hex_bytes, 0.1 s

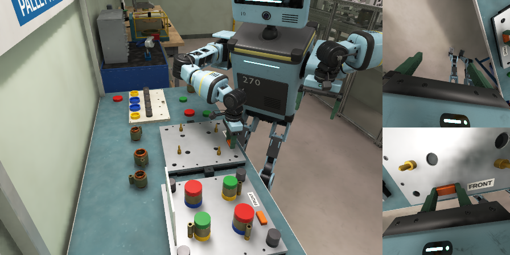R 168 663 891, 0 100 0, -20 0 98, 43. L 446 462 811, 0 100 0, -83 0 55, 110. Base. Camera 1589, 0 55 84, 100 0 0

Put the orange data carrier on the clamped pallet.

80080080080080080076B800800800800800800000800800800
